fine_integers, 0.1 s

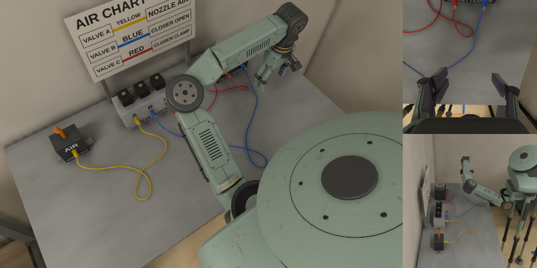R 568 -359 1019, 1 -1 -100, 3 -100 1, 90. Base. Camera 154 213 1779, 41 -28 -87, -56 -83 1
56820,-35926,101926,31349,442,176,8989,0,0,0

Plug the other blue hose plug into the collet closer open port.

56730,-35883,102026,31373,433,52,8983,-4,4,0
